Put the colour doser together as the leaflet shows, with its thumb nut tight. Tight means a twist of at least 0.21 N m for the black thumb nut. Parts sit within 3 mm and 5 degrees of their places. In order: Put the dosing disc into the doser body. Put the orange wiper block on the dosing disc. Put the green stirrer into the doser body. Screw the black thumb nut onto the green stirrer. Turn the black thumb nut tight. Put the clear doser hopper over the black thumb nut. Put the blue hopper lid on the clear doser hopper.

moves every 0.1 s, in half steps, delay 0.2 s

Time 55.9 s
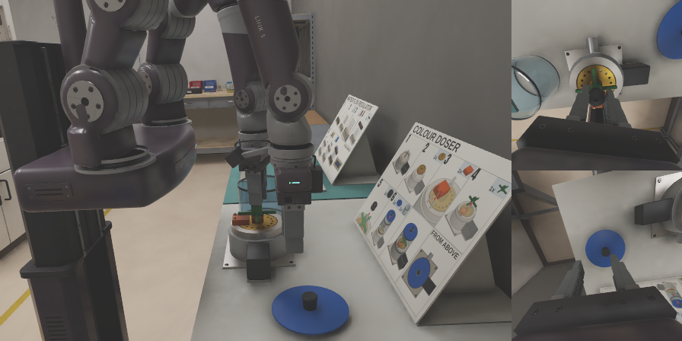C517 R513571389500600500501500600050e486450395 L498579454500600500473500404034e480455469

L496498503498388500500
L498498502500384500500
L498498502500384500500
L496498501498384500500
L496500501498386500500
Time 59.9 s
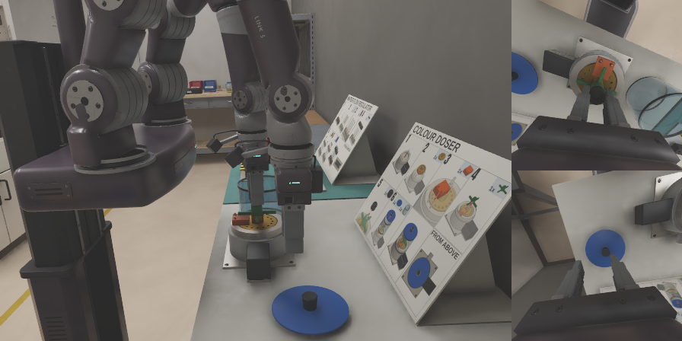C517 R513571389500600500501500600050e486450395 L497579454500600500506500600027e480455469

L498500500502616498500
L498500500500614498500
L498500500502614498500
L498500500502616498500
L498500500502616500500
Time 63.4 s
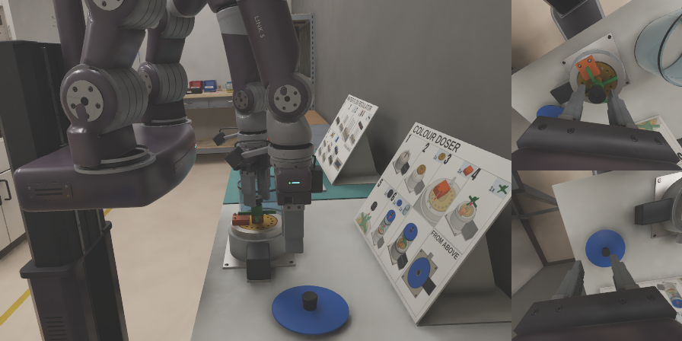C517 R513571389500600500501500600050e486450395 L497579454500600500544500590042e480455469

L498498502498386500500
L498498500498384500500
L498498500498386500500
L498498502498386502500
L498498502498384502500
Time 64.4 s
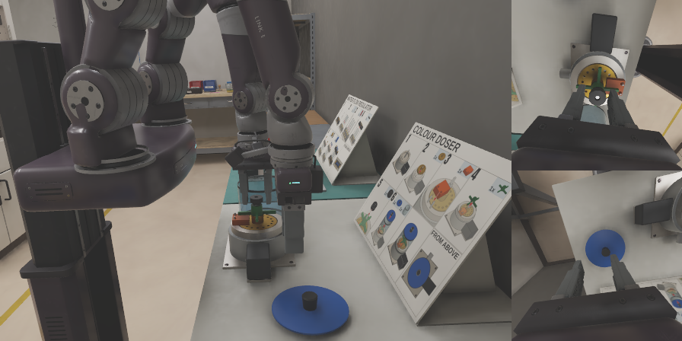C517 R513571389500600500501500600050e486450395 L497579454500600500401500489042e480456469

hold
hold
hold
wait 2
L496500503
hold
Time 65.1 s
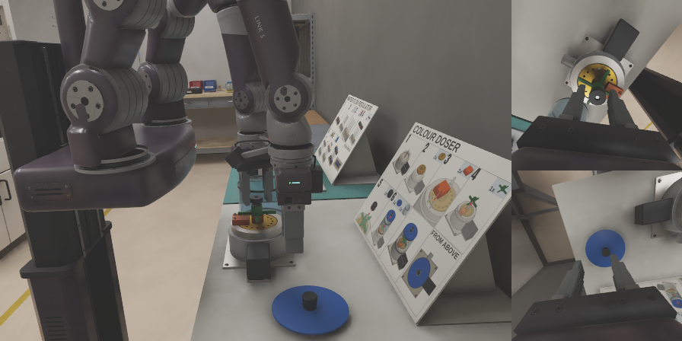C517 R513571389500600500501500600050e486450395 L497579454500600500405500469042e480455469

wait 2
L498498502500524498477
L498498502500550498500
L500498500500580500500
L500498500500602500500
L500498500500612498500
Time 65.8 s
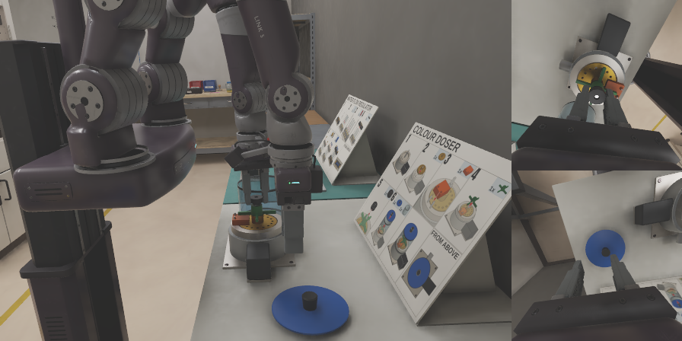C517 R513571389500600500501500600050e486450395 L497579455500600500400500503028e480456469

L500498500500616498500
L500498500500614498500
L500498500500614498500
L500498500500614498500
L500498500500614498500
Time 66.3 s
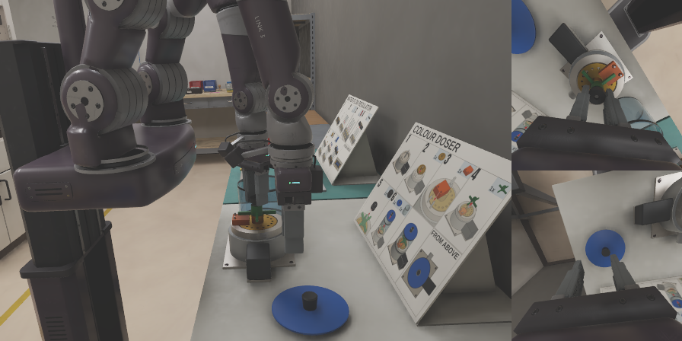C517 R513571389500600500501500600050e486450395 L497579455500600500454500589028e480456469

L500498500500614498500
L500498500500614498500
L500498500502616498500
L500498500502614498500
L500498500500616498500
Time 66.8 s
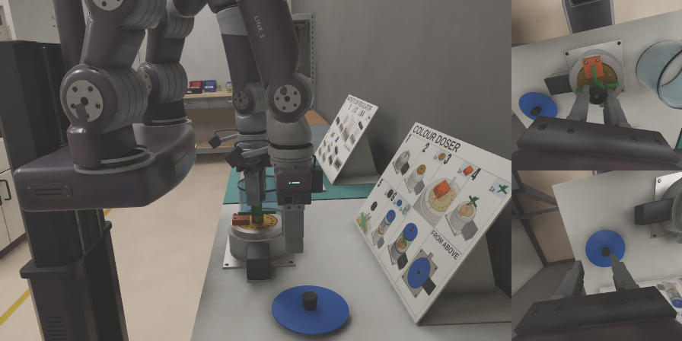C517 R513571389500600500501500600050e486450395 L497579454500600500556500583028e480456469

L500498500500616498500
L500498500502614498500
L500498500502614498500
L500498500500616498500
L500498500500614498500
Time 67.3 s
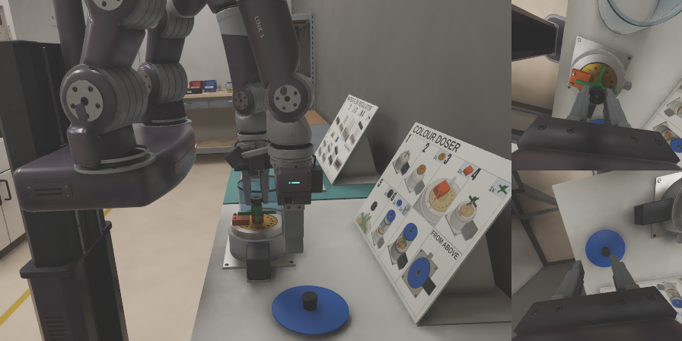C517 R513571389500600500501500600050e486450395 L497579454499600500600501490028e480456469

L500498500500614498500
L500498500500616498500
L500498500500614498500
L500498500500616498500
L500498500500614498500
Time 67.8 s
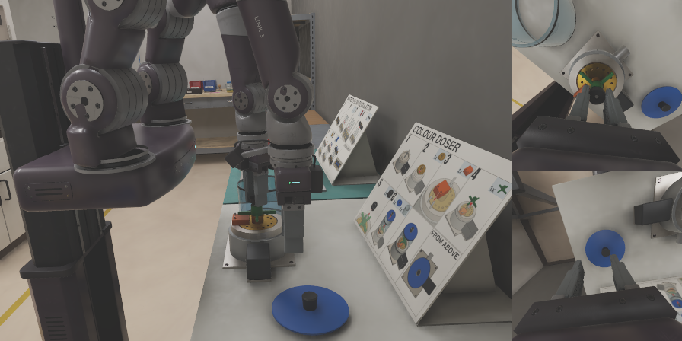C517 R513571389500600500501500600050e486450395 L497579454499600500539501408028e479456469

L500498500500608498500
L500498500500566498500
L500498500500524498500
hold
hold
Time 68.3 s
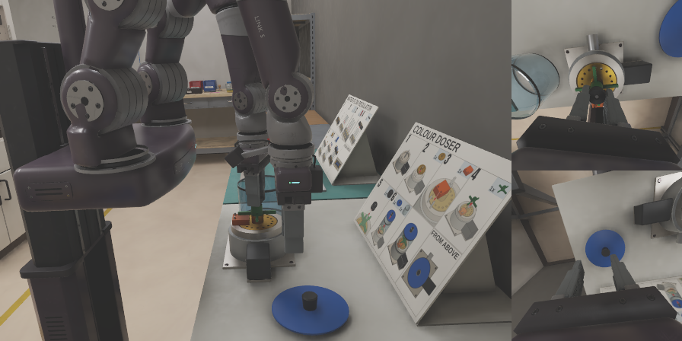C517 R513571389500600500501500600050e486450395 L497579454499600500468500405028e479456469

L500498500498476498514
L500498500498448500500
L500498500500420500500
L498500502500398500500
L496500503500386500500
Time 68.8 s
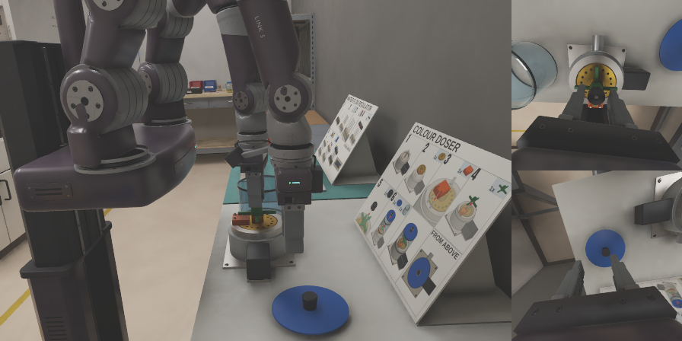C517 R513571389500600500501500600050e486450395 L497579454500600500501500400042e479456469

L498498502498384500500
L498498500498384500500
L498498502498386502500
L498498502500386502500
L498500502500384502500
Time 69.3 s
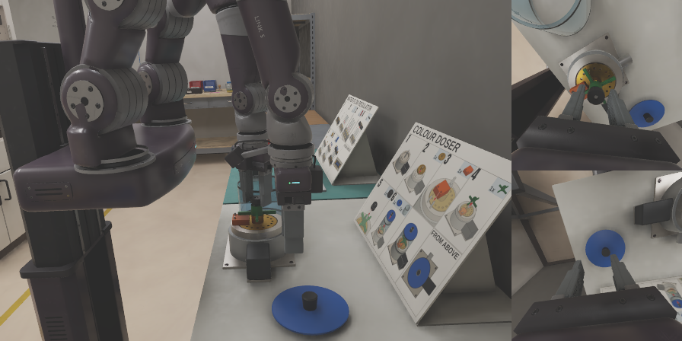C517 R513571389500600500501500600050e486450395 L497579454500600499588500453042e479456469

L498500500500386500500
Re498500500 L498498500498386500500e505498495
L498498502498386500500
L498498502498386502500
L498498500498386502500
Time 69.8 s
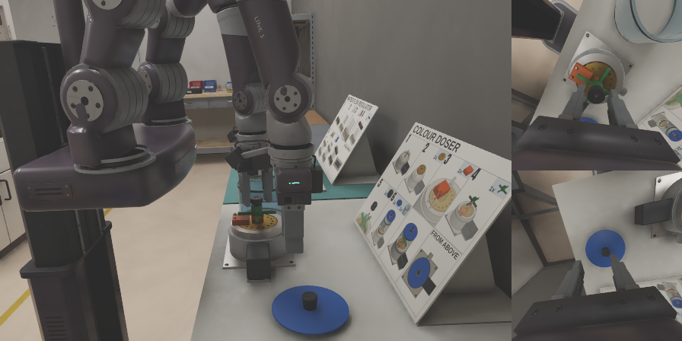C517 R513571389500600500501500600050e486450395 L497579454500600500583500555042e480455468

L498498500500384500500
L498500502500384500500
L496498503498386500500
L498498502498386500500
L498498502498386500500
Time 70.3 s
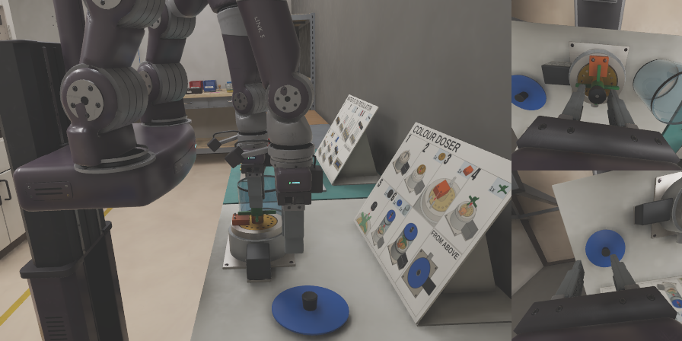C517 R513571389500600500501500600050e486450395 L497579454500600500491500600042e480455468

L498500502498384500500
L498498500498384500500
L498498500498386502500
L496498501498386502500
L496500503500384500500
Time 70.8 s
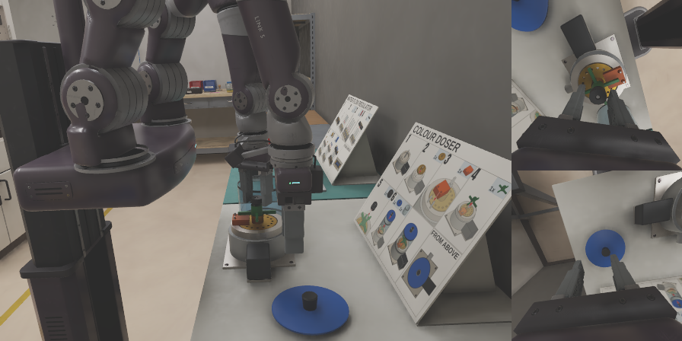C517 R513571389500600500501500600050e486450395 L497579454500600500408500540042e480456468

L498500502500394500500
L498498502500432500500
hold
L498498500
hold
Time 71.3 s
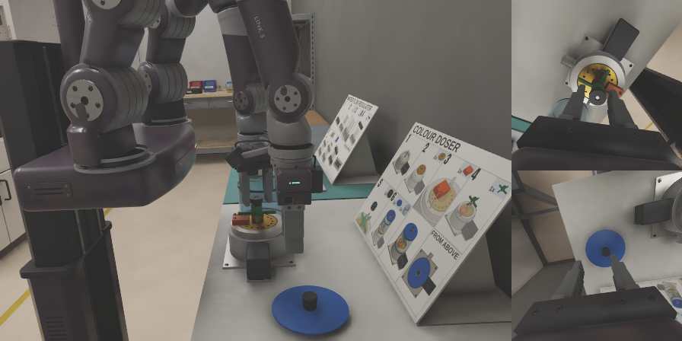C517 R513571389500600500501500600050e486450395 L497579454500600500405500468042e480456468

L498500502500504500477
L498500502500522500500
L498498502500548500500
L502498500500580498500
L502498500500604498500
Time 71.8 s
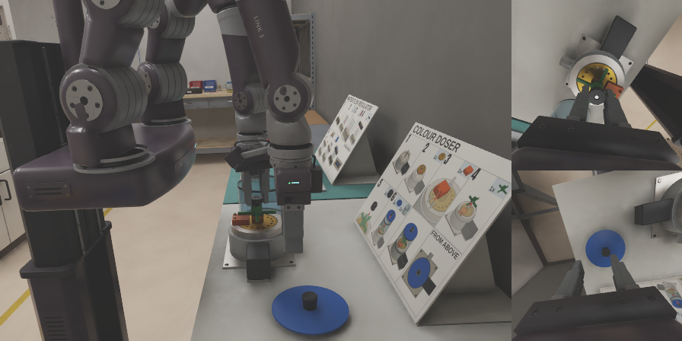C517 R513571389500600500501500600050e486450395 L497579454499600500401500485029e480456468

L502498500500614498500
L502498500500616498500
L502498500500616498500
L502498500500616498500
L502498500500616498500
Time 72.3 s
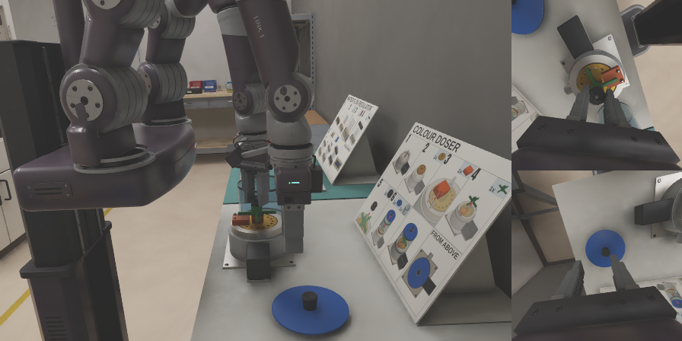C517 R513571389500600500501500600050e486450395 L497580454500600500435499576029e480456468

L502498500500616498500
L502498500500616498500
L502498500500618498500
L502498500500616498500
L502498500500616498500
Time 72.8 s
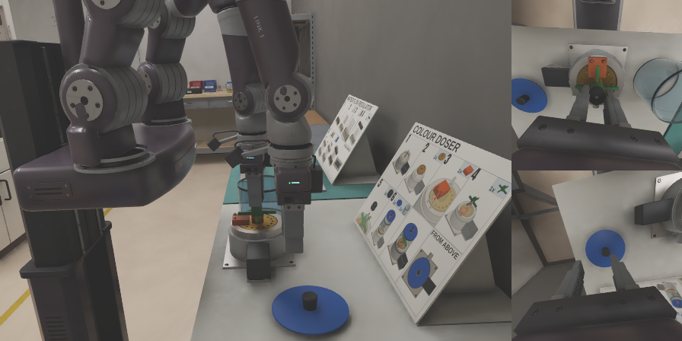C517 R513571389500600500501500600050e486450395 L497580454499600500537500593029e480456468

L502498500500616498500
L502498500499616496500
L502498500499616496500
L502498500500616498500
L502498500500618498500
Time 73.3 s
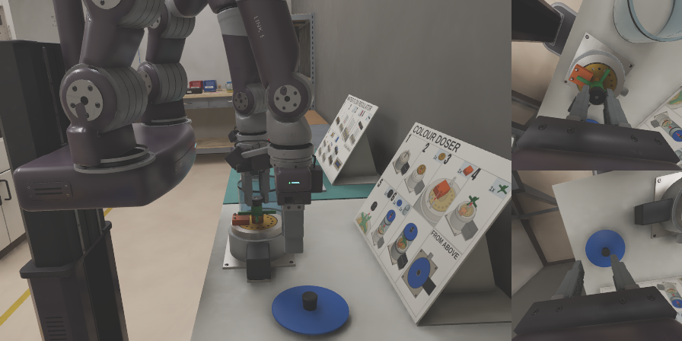C517 R513571389500600500501500600050e486450395 L497580454499600500597501524029e480456468

L502498500499616496500
L502498500499616496500
L502498500499616496500
L502498500500616498500
L502498500500618498500
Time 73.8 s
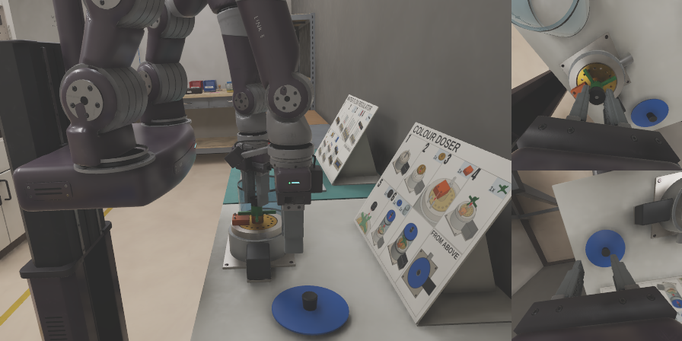C517 R513571389500600500501500600050e486450395 L497580454499600500559500419028e480456468

L502498500500618498500
L502498500500608498500
L502498500500570498500
hold
hold
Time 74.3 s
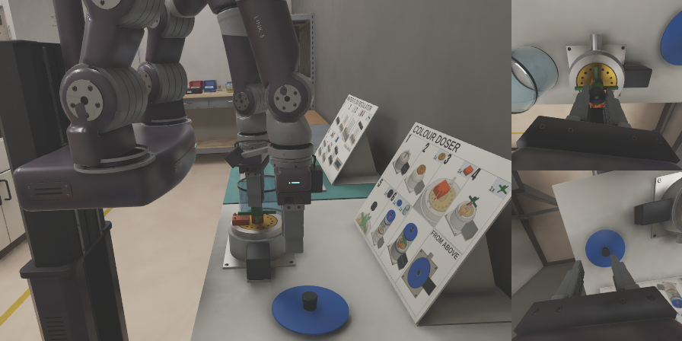C517 R513571389500600500501500600050e486450395 L497580454499600500470500405028e480456469

hold
L502498500500478498514
L502498500498450498500
L500498500498420498500
L496498503500398500500
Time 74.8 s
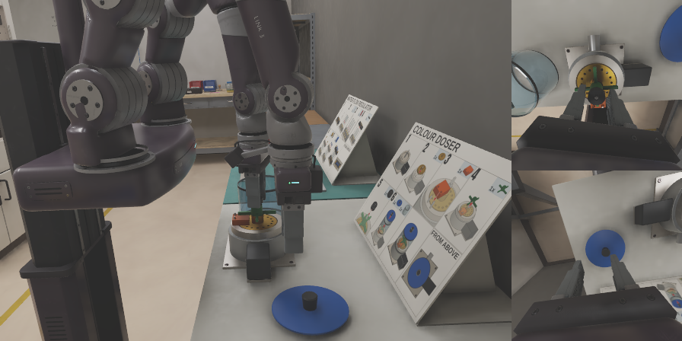C517 R513571389500600500501500600050e486450395 L497580454499600500485499401043e480456469

L496498503500388500500
L496500503500384500500
L498500500498384502500
L498498500498386502500
L498498502500386500500
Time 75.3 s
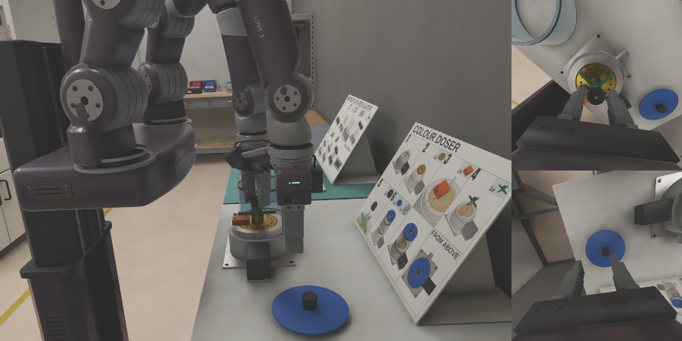C517 R513571389500600500501500600050e486450395 L497580454500600500569500428043e480456469

L496500503500386500500
L496500503498386500500
L496498503498386502500
L498498502498384502500
L498498502498386500500
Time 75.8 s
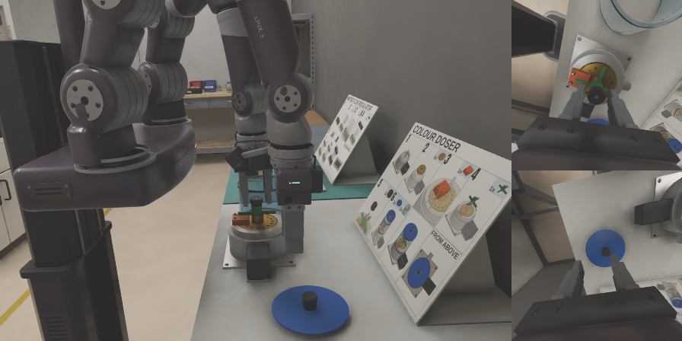C517 R513571389500600500501500600050e486450395 L497580454500600499593500537043e480456469

L498498500500384500500
L498498500500386502500
L498498500498386500500
L496500503498386500500
L496500503498386500500
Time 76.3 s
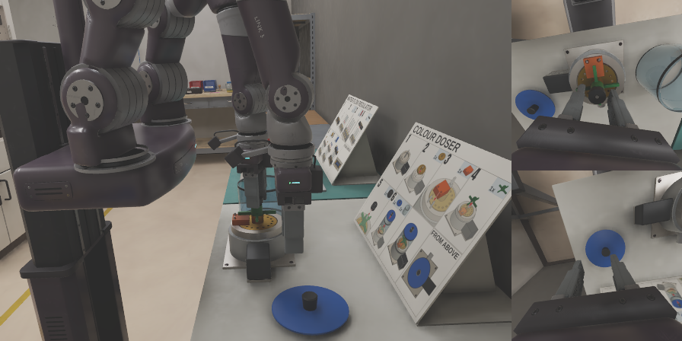C517 R513571389500600500501500600050e486450395 L497580454500600500512500599043e480456468

L498498502498384500500
L498498502498386500500
L498498500498384502500
L498498500498384502500
L498498502500386500500
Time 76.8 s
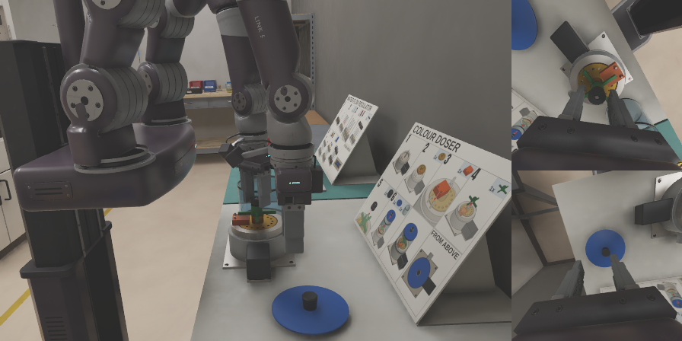C517 R513571389500600500501500600050e486450395 L497580454500600500425500567043e480456468

L498498502500386500500
Re498500500 L496500501498392500500e505498495
L498500500498432500500
L498498502500476500500
hold
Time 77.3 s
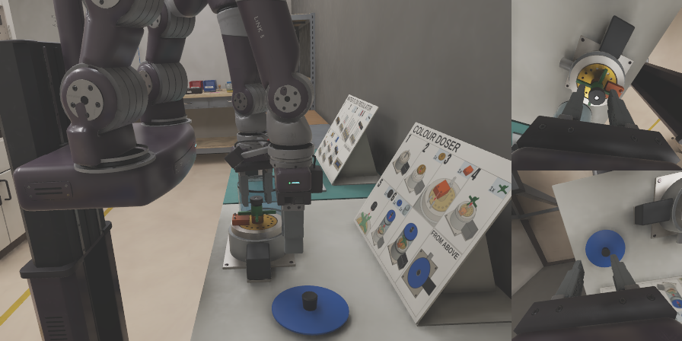C517 R513571389500600500501500600050e486450395 L497580454500600500405500469043e481456468

hold
L496500501500524500476
L498500500500550500500
L498498500500578498500
L498498500500598498500
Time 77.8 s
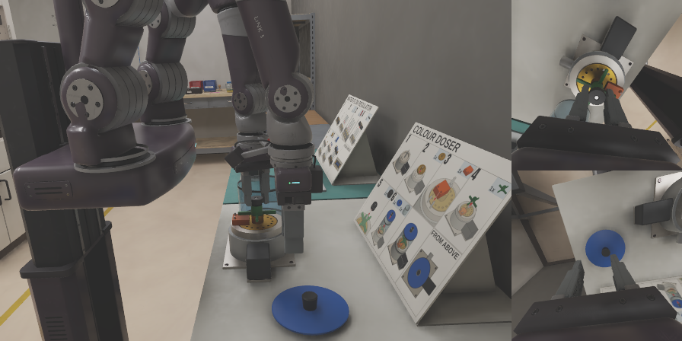C517 R513571389500600500501500600050e486450395 L497580454500600500401500485029e480456468

L498500500502608498500
L498500500502610498500
L500500500500610498500
L500500500500610500500
L500500500500610498500
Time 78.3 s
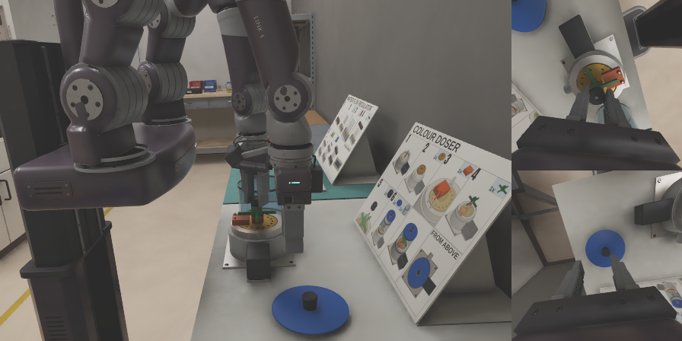C517 R513571389500600500501500600050e486450395 L497580454500600500425500566029e480456468

L500500500500610498500
L500500500502610498500
L498500500502610498500
L498500500500610498500
L498498500500610498500
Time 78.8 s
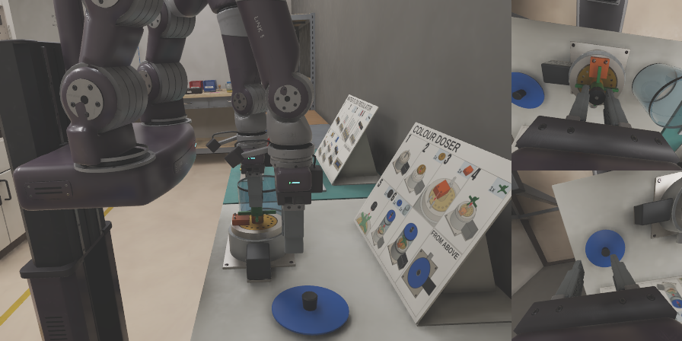C517 R513571389500600500501500600050e486450395 L497580454500600500528500596029e480456468

L498498498502612498500
L498498498502610498500
L498498498502608498500
L498498500502610498500
L498498500502610498500
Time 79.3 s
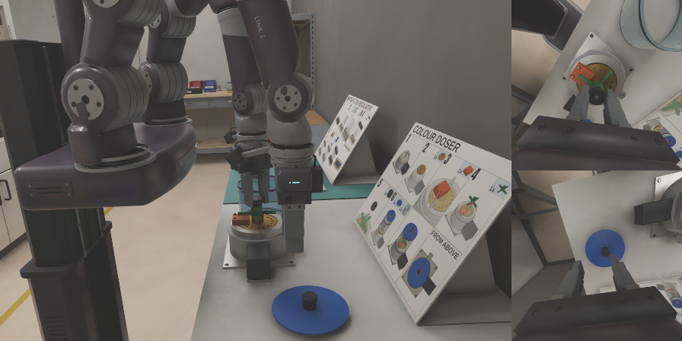C517 R513571390500600500501500600050e485450395 L497580455500600499594500535029e480456468

L498500500500610498500
L498500500500610498500
L498500500500604498500
L498498500500566498500
L498498502500524498500
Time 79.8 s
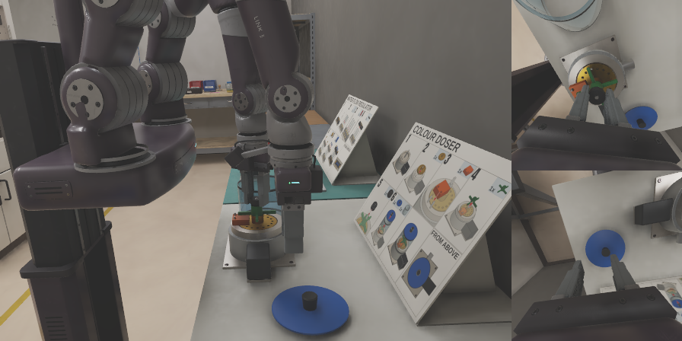C517 R513571389500600500501500600050e485450395 L497580454499600500573500432028e480456468

hold
hold
L498498502500540498500
L498498502500572498500
L498498502500554498500
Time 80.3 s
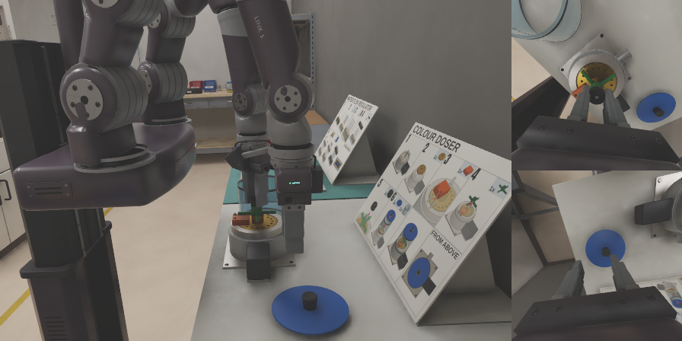C517 R513571389500600500501500600050e486450395 L497580454500600500563500423027e480456468

L498498500500522498500
hold
hold
hold
hold
